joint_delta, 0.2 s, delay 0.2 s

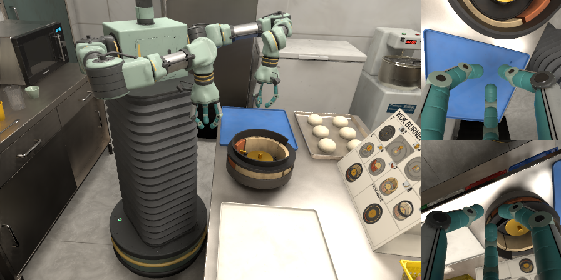R joints 96 15 -85 111 -118 108 154, 403 21 220, 1 9 -100, 4 100 9, 23, tips 0 -19 147, 17 10 147, -17 10 147. L joints 114 67 -108 126 -109 101 -58, 380 304 217, 1 -8 -100, 9 -99 8, 24, tips 0 19 147, 18 -10 146, -17 -10 146. Torso joints 372. Base. Camera 1097 -483 688, -68 51 -53, 58 81 3

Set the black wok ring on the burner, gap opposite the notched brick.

R501499500500504504499501t500500500i501500500m500500500 L501499500499503504499499t500500500i500500500m500500500 B500500500
